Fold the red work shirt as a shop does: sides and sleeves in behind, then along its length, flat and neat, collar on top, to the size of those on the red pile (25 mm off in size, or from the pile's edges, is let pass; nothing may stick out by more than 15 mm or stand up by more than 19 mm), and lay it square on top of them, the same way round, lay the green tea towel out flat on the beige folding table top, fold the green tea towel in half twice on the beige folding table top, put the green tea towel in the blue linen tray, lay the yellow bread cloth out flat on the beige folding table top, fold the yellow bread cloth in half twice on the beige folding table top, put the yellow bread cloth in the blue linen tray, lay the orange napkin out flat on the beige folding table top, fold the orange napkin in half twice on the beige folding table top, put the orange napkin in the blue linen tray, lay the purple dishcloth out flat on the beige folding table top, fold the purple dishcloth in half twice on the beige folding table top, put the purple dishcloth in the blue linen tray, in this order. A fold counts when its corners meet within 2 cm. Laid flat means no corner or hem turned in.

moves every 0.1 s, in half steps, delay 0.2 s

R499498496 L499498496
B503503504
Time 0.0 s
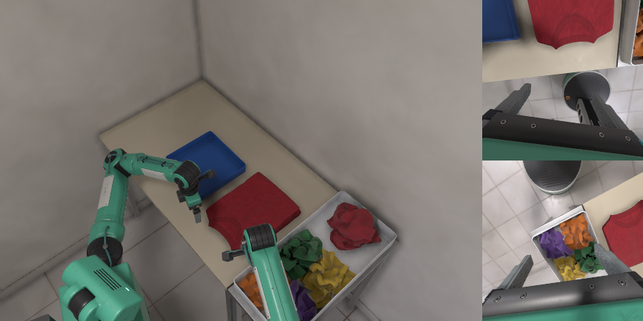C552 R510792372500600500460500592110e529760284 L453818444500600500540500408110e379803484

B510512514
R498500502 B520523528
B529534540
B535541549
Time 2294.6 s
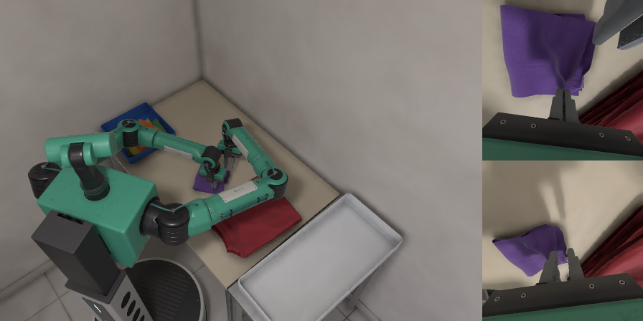C552 R482867527490594469595500469018e527803461 L466876507500600500595500469002e377814533

L507508495500504498500
L506508497500506500500
L506508497500508500500
L506506497502506500500
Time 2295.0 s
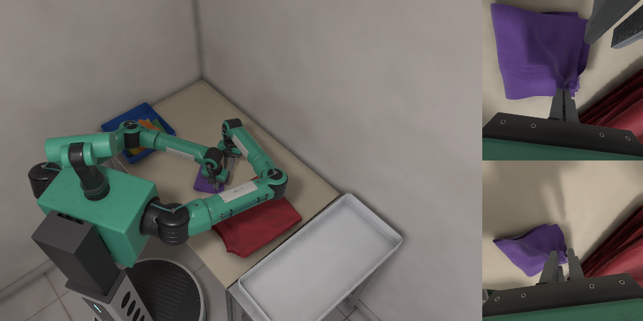C552 R482867527490594469595500469018e527803461 L469877507500600500595499468002e379814532

L504506497502504500500
L502504498500504500500
L500502498
L500500498
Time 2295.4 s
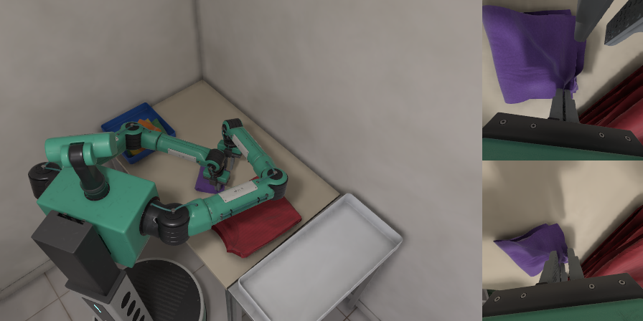C552 R482867527490594469595500469018e527803461 L470879507500600500593500464002e381815530

hold
hold
hold
L498498498500500500515
L500500498500500500508
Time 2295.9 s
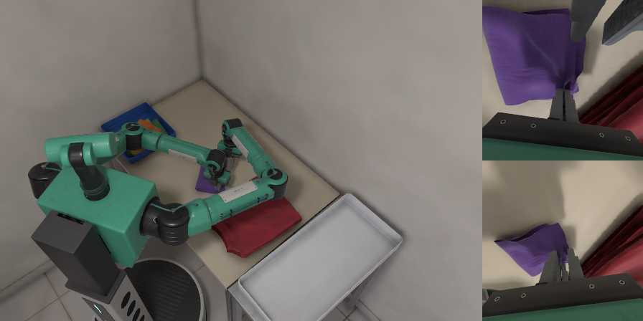C552 R482867527490594469595500469018e527803461 L471879506500600500593500463002e381815530

L502500498
L503498495
L503498495500500498506
L504498497500500498508
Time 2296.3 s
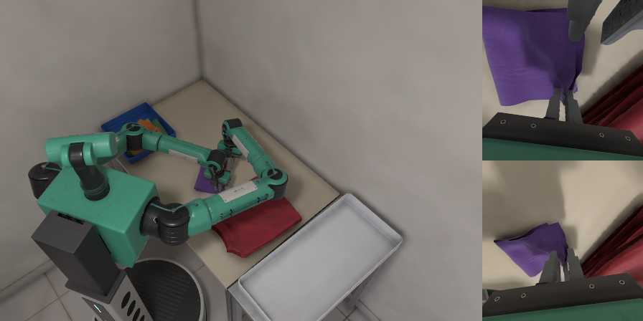C552 R482867527490594469595500469018e527803461 L472880506500600500593500463010e382815529

L502498498500500500500
hold
L500498498
hold
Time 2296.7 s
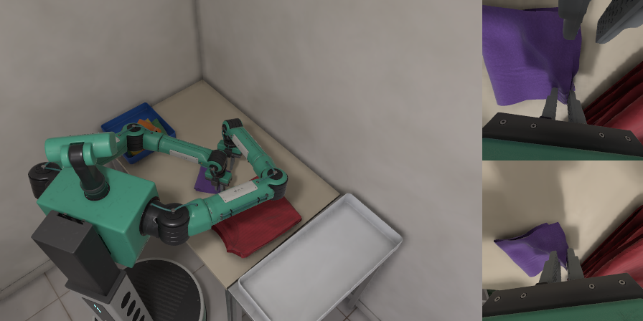C552 R482867528490594469595500469018e527803461 L472880506500600500593500462018e382815529

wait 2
L500498498
L502498498
L503498495
L507498493
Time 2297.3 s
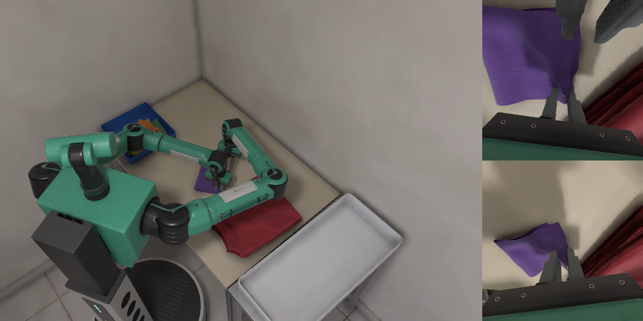C552 R482867528490594469595500469018e527803461 L473880506500600500593500463018e383815529

L511496492
L511494494
L512490496
L511490494
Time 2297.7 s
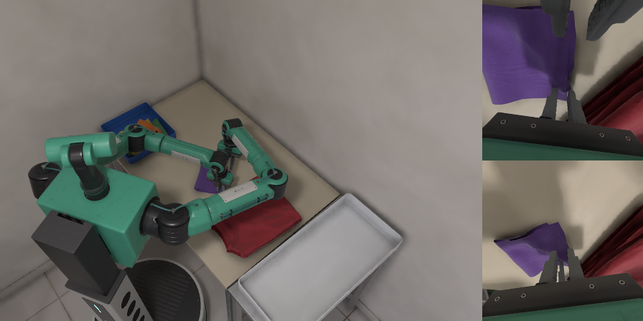C552 R482867527490594469595500469018e527803461 L475880505500600500593500462018e385815527

L507488495
L506488497
L504484501
L502484502
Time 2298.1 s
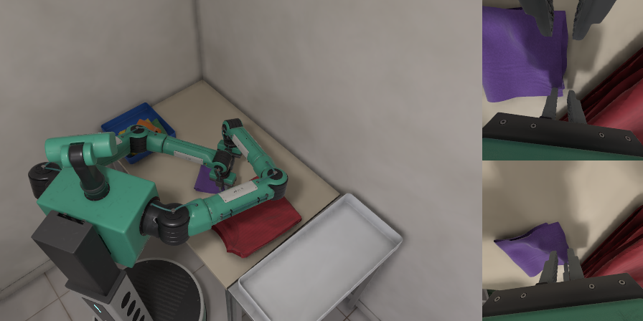C552 R482867527490594469595500469018e527803461 L478878504500600500593500463018e387813526

L500482502
L501482504
L499482504
L498486502
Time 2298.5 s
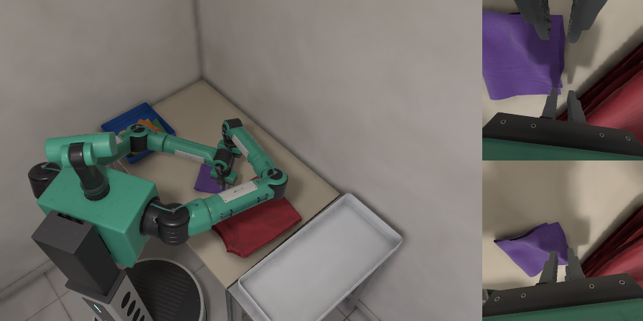C552 R482867528490594469595500469018e527803461 L479875505500600500593500463018e388812526

L498490502
L498492500
hold
hold
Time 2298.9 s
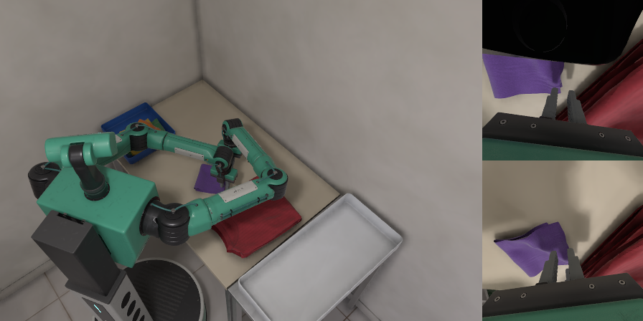C552 R482867527490594469595500469018e527803461 L479872505500600500593500462018e388810526

hold
R496498501500498500500 L494500501500498500505
R495498505500496500503 L488500504500494500508
R489500512500492498500 L479502507500488500500
R484500516500488498500 L471506512500482500508
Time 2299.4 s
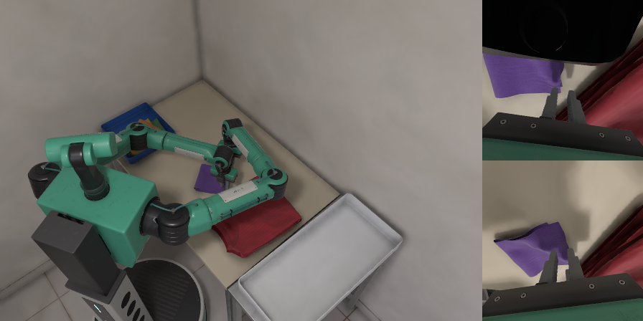C552 R482867528490594469595500470018e526803461 L479872506500600500593500463023e388810526

R480500519500484500500 L466510515500478500500
R478502519500484500505 L463512513500476500500
R478502515500488500500 L463514513500482500500e468522516
R473500512502492500500 L463518513500490500500
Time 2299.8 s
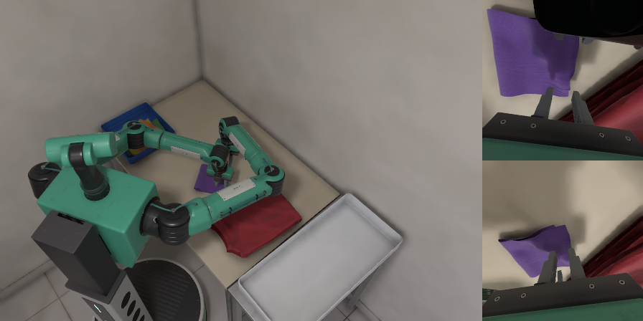C552 R479868532493594467598500479026e523803467 L473874508500600500597500476034e381812531

R475500509 L469520510
R475500505 L475520507500498500504
R482500500 L482514504
R488500500500500500505 L488508502
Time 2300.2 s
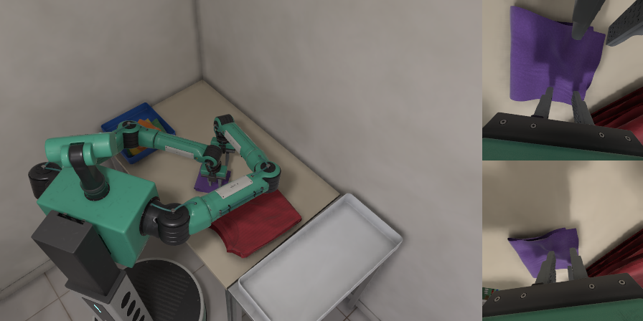C552 R474868534495595468599500484026e520804470 L466878511500600500599500483034e376816533

L494502499
R496498499 L496500499
R498496498500500500497
L498498498500500500503
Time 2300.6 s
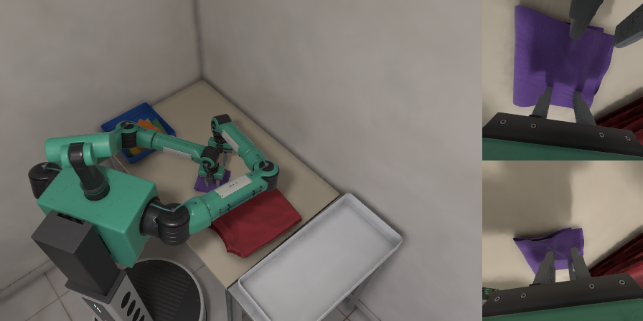C552 R473869534495595468599500484031e519804471 L464880511500600500599500483038e374817534

R498498498 L498498498500500500503
L498498500500500500496
hold
hold
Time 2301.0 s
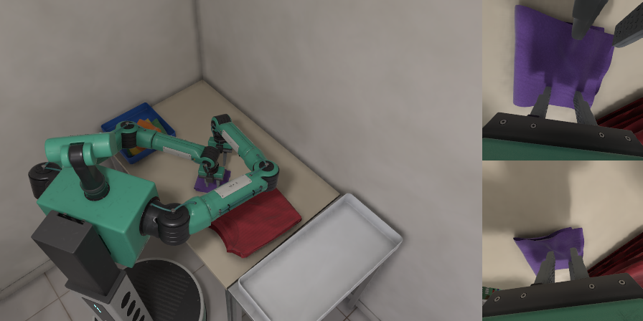C552 R472869534495594468599500484028e519804471 L464880511500600500599500483041e374817534

hold
L498498498502500498504
L498500498502500498514
L498500498500500500500
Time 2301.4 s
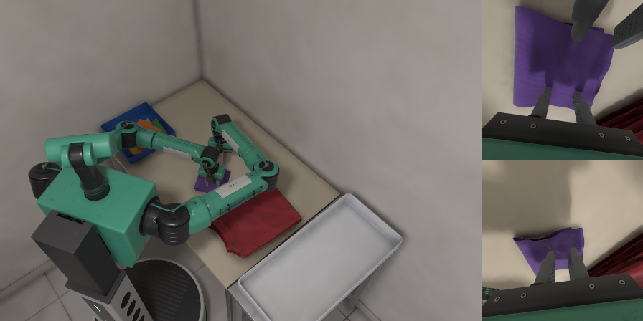C552 R472869534495594468599500484028e519804471 L464880512500600500599500483035e374817534

L498502498500500500488
L498502498500500500500
hold
L498502500
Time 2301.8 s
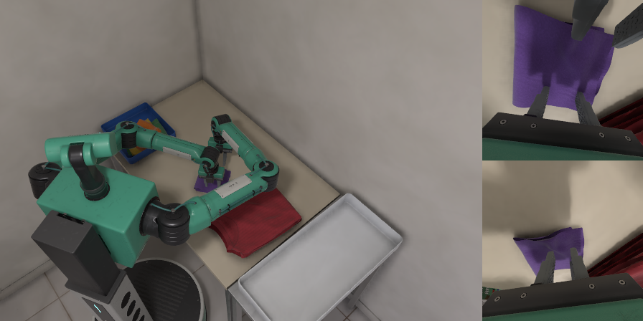C552 R472869534495594468599500484028e519804471 L464881512500600500599500483036e374817534

L498502498
L498502498
L498502498
hold
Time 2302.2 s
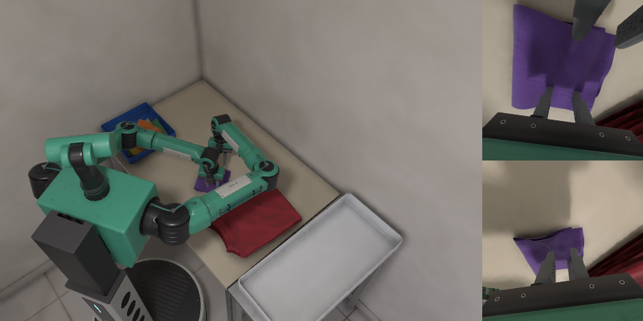C552 R472869534495594468599500484028e519804471 L464882512500600500599500483035e374817534

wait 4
L498500498
L498502498
hold
L498502498
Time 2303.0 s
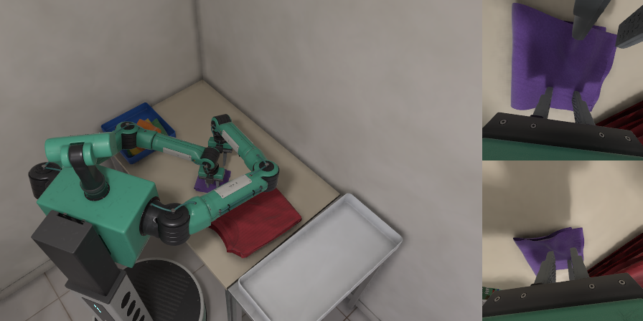C552 R472869534495594468599500484028e519804471 L464882512500600500599500483035e374818534

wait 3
L496502499
L494502499
L492500499
L488502502
L484502502
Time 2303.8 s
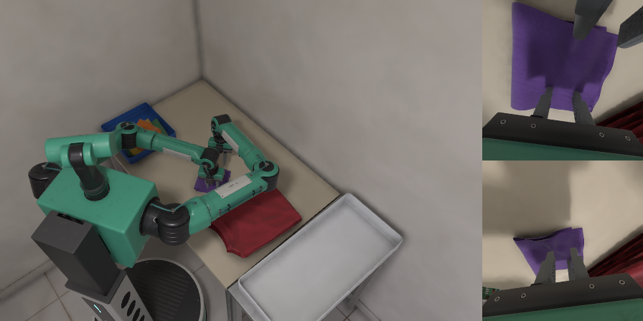C552 R473869534495594468599500484028e519804471 L464882511500600500599500483035e374818534

L480500503
L480502503
L480502503
L478502503
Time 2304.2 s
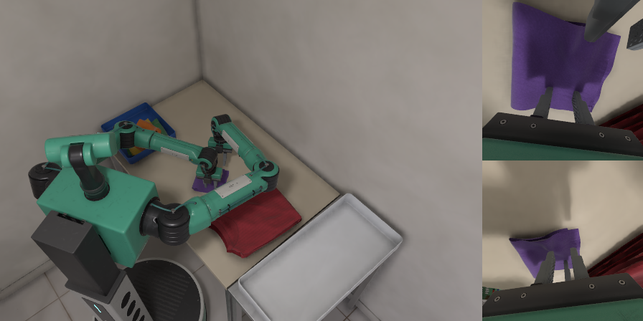C552 R472869534495594468599500484028e519804471 L461882512500600500599500483035e371818535

L478502503
L478502503
L478500503
L478502503
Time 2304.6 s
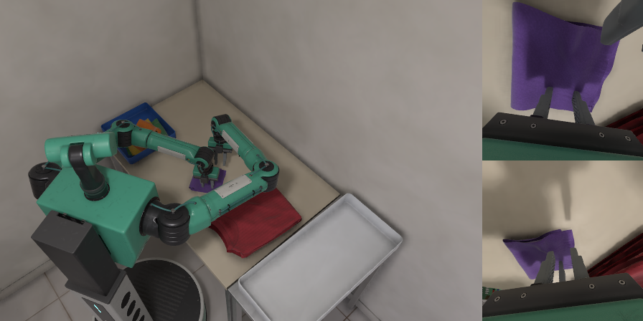C552 R472869534495594468599500484028e519804471 L458882513500600500599500483035e369818537

L480502503
L480500501
L482502502
L486502502
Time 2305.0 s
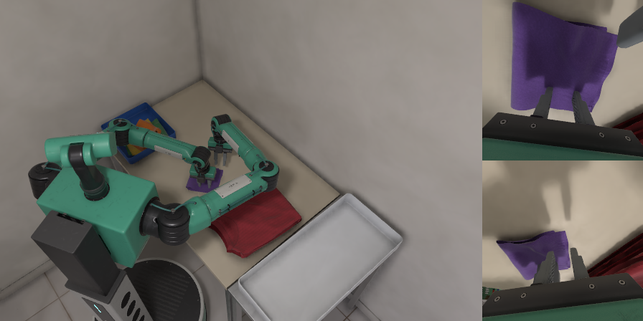C552 R472869534495594468599500484028e519804471 L454882513500600500599500483035e365818539

L490500501
L492500499
hold
hold
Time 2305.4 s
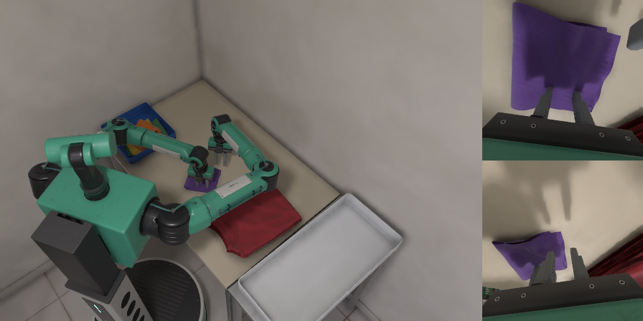C552 R472869534495594468599500484028e519804471 L452882513500600500599500483035e363818540

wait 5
L498498500
hold
hold
hold
L498494500500498500500
L498490500
L498486498
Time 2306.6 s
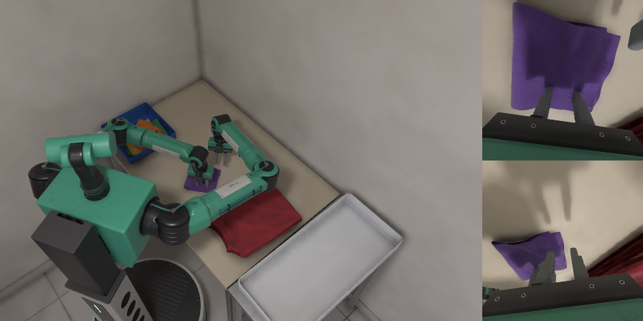C552 R472869534495594468599500484028e519804471 L452882514500600500599500483035e363818540

L501484496500500502500
L507484495
L511488494501500504500
L513492492501500504500
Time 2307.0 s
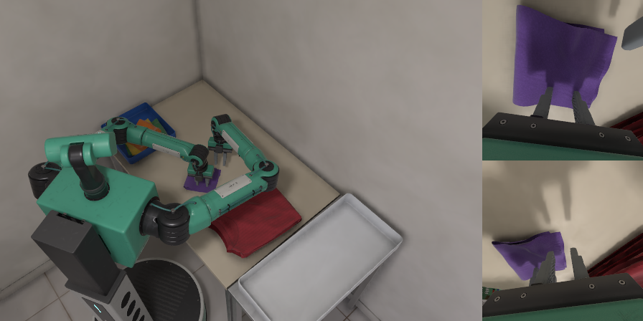C552 R472869534495594468599500484028e519804471 L453879513499600500599501484035e365816539

L515494492501500504500
L517494492501500506500
L517494492501500506500
L517496492501500504500
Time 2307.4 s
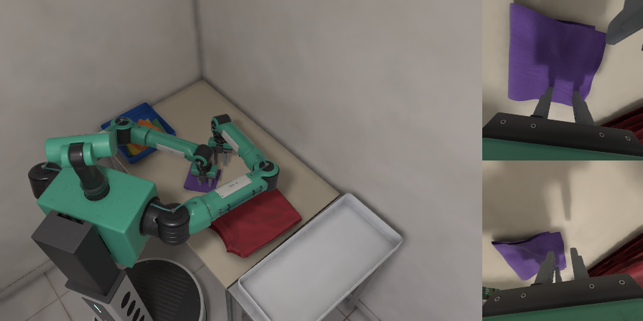C552 R472869534495594468599500484028e519804471 L457878512495600500599505484035e370815537

L517498492501500504500
L517498492501500506500
L515500492501500506500
L515504492503500504500
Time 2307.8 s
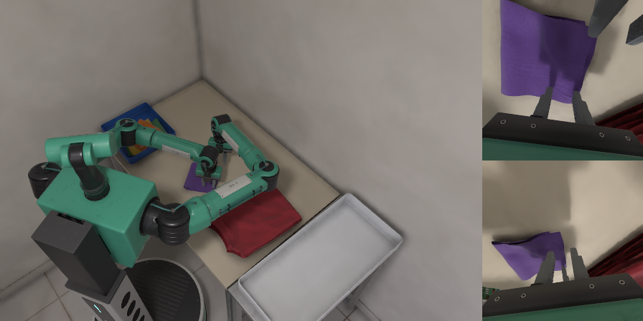C552 R472869534495594468599500484028e519804471 L461878510491600500598509484035e376814534

L511508494503500504500
L509510495501500504500
L506512497
L502512498
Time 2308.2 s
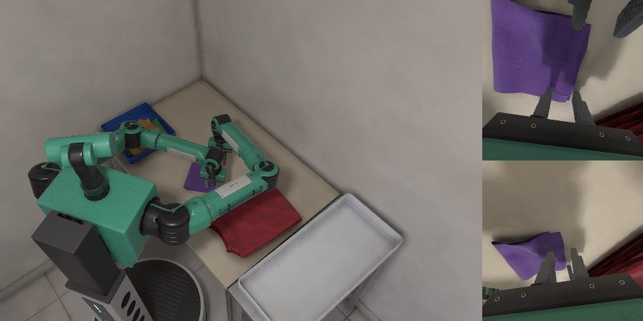C552 R472869534495594468599500484028e519804471 L463879509488599502598512484035e380814531

L498508498
L498504498
L498502498
hold
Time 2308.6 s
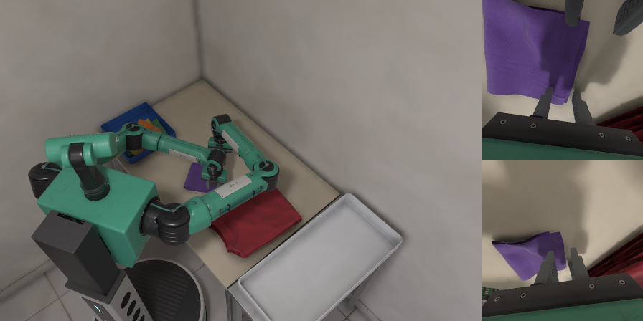C552 R472869534495594468599500484028e519804471 L464882509488599501598512484035e381815530

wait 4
L496498501
L494500501
hold
L494498499
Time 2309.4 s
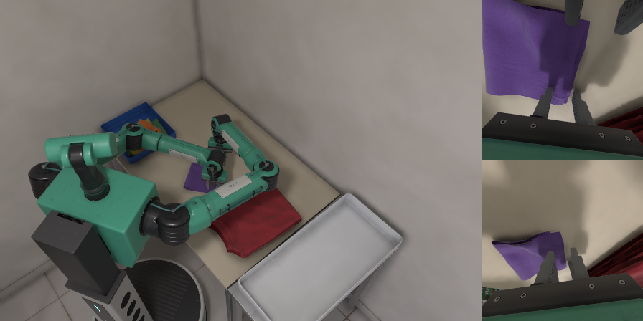C552 R472869534495594468599500484028e519804471 L464882509488599501598512485035e381815530

L492498499
L492498499
L494498499500500500497
L494496499500500500496
